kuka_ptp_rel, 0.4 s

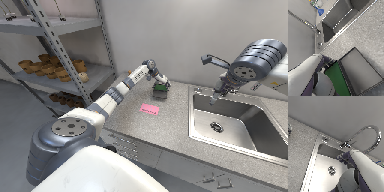R joints 102 21 -84 101 -114 91 -102, 559 -3 244, 0 0 -100, 100 0 0, 96, tips 15 -12 123, 21 106 124, 4 106 125, -13 107 122, -28 104 102. L joints 53 37 -28 65 73 -79 -59, 675 320 49, 14 7 -99, -46 89 0, 96, tips 15 16 122, 21 -109 123, 4 -106 124, -13 -106 121, -28 -100 105. Torso joints 730. Base. Camera 115 51 537, 57 45 -69, 62 -78 0

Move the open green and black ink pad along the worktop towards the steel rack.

R: PTP_REL {A1 0.00, A2 0.09, A3 0.02, A4 0.10, A5 0.00, A6 -0.01, A7 0.02}
L: PTP_REL {A1 -14.01, A2 11.50, A3 6.50, A4 19.45, A5 -3.04, A6 4.92, A7 20.56}
L: GRIP(93.4)
